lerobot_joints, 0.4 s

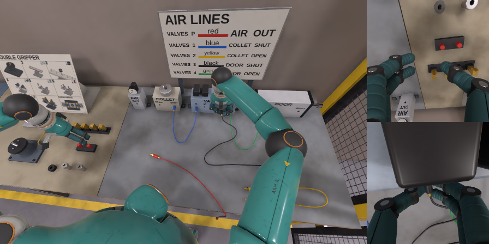R joints 82 46 -67 69 -101 89 -49, 585 -232 56, 8 -10 -99, -4 -99 9, 6, tips 0 -11 144, 12 12 146, -12 12 146. L joints 76 96 -57 128 -78 85 132, 348 320 161, 10 -1 -100, 16 99 0, 40, tips 0 29 145, 12 -28 147, -12 -28 146. Torso joints 487. Base. Camera 106 -171 732, 51 14 -85, 13 -99 -8
{"right_j1.pos": 82.3, "right_j2.pos": 46.3, "right_j3.pos": -67.3, "right_j4.pos": 68.9, "right_j5.pos": -101.1, "right_j6.pos": 89.1, "right_j7.pos": -48.9, "right_grip.pos": 4, "right_thumb_x.pos": 0.0, "right_thumb_y.pos": -11.1, "right_thumb_z.pos": 144.4, "right_index_x.pos": 11.5, "right_index_y.pos": 11.5, "right_index_z.pos": 146.0, "right_middle_x.pos": -11.5, "right_middle_y.pos": 11.9, "right_middle_z.pos": 146.4, "left_j1.pos": 76.2, "left_j2.pos": 96.4, "left_j3.pos": -57.4, "left_j4.pos": 128.1, "left_j5.pos": -78.1, "left_j6.pos": 85.1, "left_j7.pos": 132.1, "left_grip.pos": 32, "left_thumb_x.pos": 0.0, "left_thumb_y.pos": 29.0, "left_thumb_z.pos": 145.2, "left_index_x.pos": 11.5, "left_index_y.pos": -27.9, "left_index_z.pos": 146.6, "left_middle_x.pos": -11.5, "left_middle_y.pos": -27.9, "left_middle_z.pos": 146.5, "t1.pos": 487.4, "forward.pos": 0.0, "left.pos": 0.0, "turn_left.pos": 0.0}

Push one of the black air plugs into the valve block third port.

{"right_j1.pos": 82.8, "right_j2.pos": 45.1, "right_j3.pos": -67.5, "right_j4.pos": 66.1, "right_j5.pos": -101.2, "right_j6.pos": 88.7, "right_j7.pos": -50.4, "right_grip.pos": 0, "right_thumb_x.pos": 0.0, "right_thumb_y.pos": 11.8, "right_thumb_z.pos": 131.2, "right_index_x.pos": 11.5, "right_index_y.pos": -6.7, "right_index_z.pos": 137.5, "right_middle_x.pos": -11.5, "right_middle_y.pos": -8.4, "right_middle_z.pos": 137.1, "left_j1.pos": 76.2, "left_j2.pos": 96.2, "left_j3.pos": -57.5, "left_j4.pos": 127.8, "left_j5.pos": -78.2, "left_j6.pos": 85.2, "left_j7.pos": 132.1, "left_grip.pos": 31, "left_thumb_x.pos": 0.0, "left_thumb_y.pos": 29.1, "left_thumb_z.pos": 145.2, "left_index_x.pos": 11.5, "left_index_y.pos": -28.4, "left_index_z.pos": 146.5, "left_middle_x.pos": -11.5, "left_middle_y.pos": -27.6, "left_middle_z.pos": 146.4, "t1.pos": 487.4, "forward.pos": 0.0, "left.pos": 0.0, "turn_left.pos": 0.0}
